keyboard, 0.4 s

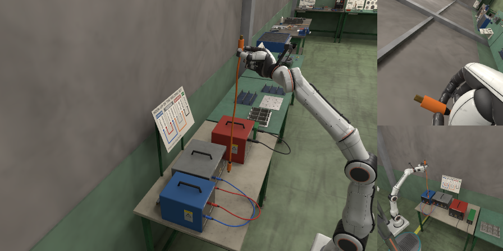R 204 342 1189, -90 -18 40, 39 7 92, 6, tips 25 46 154, 25 84 155, 9 64 89, -14 61 79, -31 59 72. Base. Camera 1318, -1 52 85, 100 3 0

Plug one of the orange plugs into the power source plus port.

> s1 x6 B -6 -129 5.4
